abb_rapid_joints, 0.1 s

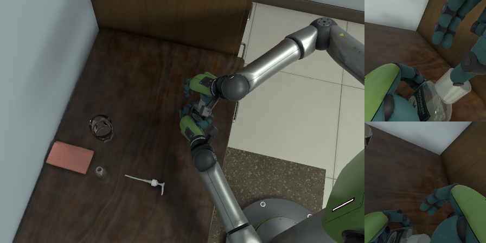R joints 66 36 -78 105 33 -86 81, 580 -134 188, 2 1 -100, 97 -25 2, 57, tips 15 11 124, 24 83 126, 7 83 125, -10 41 64, -22 39 60. L joints 23 3 -40 76 44 -26 42, 569 -145 90, 0 -88 -47, -100 2 -2, 60, tips 13 -5 124, 24 -79 125, 7 -81 125, -10 -43 56, -22 -42 51. Camera 373 413 1338, 17 -36 -92, -88 -47 2
T_ROB_R: MoveAbsJ [65.6,36.4,-77.5,104.8,33.3,-85.6,81.5], vmax, fine, tool0;
T_ROB_R: g_MoveTo 57.1;
T_ROB_R: Set_thumb [14.6,10.8,124.5];
T_ROB_R: Set_index [23.9,82.9,125.8];
T_ROB_R: Set_middle [6.6,82.9,125.4];
T_ROB_R: Set_ring [-9.8,40.9,64.4];
T_ROB_R: Set_little [-21.6,38.8,59.6];
T_ROB_L: MoveAbsJ [22.9,3.3,-40.0,76.2,43.6,-26.4,42.1], vmax, fine, tool0;
T_ROB_L: g_MoveTo 59.7;
T_ROB_L: Set_thumb [13.1,-5.3,123.9];
T_ROB_L: Set_index [24.3,-78.6,125.2];
T_ROB_L: Set_middle [6.7,-81.5,125.2];
T_ROB_L: Set_ring [-10.2,-42.9,56.2];
T_ROB_L: Set_little [-22.0,-42.0,50.9];

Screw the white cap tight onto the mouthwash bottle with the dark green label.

T_ROB_R: MoveAbsJ [66.2,41.8,-78.2,106.4,38.6,-71.5,64.5], vmax, fine, tool0;
T_ROB_R: g_MoveTo 57.4;
T_ROB_R: Set_thumb [14.8,10.7,124.5];
T_ROB_R: Set_index [23.9,83.1,125.8];
T_ROB_R: Set_middle [6.7,83.1,125.4];
T_ROB_R: Set_ring [-9.8,40.8,66.0];
T_ROB_R: Set_little [-21.4,38.8,59.8];
T_ROB_L: MoveAbsJ [22.9,3.3,-40.0,76.2,43.5,-26.5,42.1], vmax, fine, tool0;
T_ROB_L: g_MoveTo 44.9;
T_ROB_L: Set_thumb [16.8,-44.2,117.0];
T_ROB_L: Set_index [22.4,-61.5,122.2];
T_ROB_L: Set_middle [6.0,-63.4,120.4];
T_ROB_L: Set_ring [-10.6,-42.3,56.0];
T_ROB_L: Set_little [-21.6,-42.0,50.8];
